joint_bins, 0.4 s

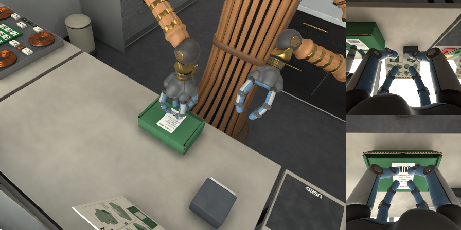R joints 17 94 -122 97 89 -57 34, 642 0 122, 2 0 -100, 70 71 2, 40, tips 0 -30 179, 30 0 179, 0 30 179, -30 0 179. L joints 89 51 -118 145 11 -85 11, 546 245 205, 67 0 -75, -53 70 -48, 50, tips 0 35 179, 35 0 179, 0 -34 179, -35 0 179. Torso joints 515. Base. Camera 1215 288 871, -56 -29 -78, -56 82 10

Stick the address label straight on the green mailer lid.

132 131 129 133 128 128 129 51 128 128 128 128 128 128 128 128 128 128 128 128 128 128 128 128 128 128 128 65 128 128 128 128 128 128 128 128 128 128 128 128 128 128 128 128
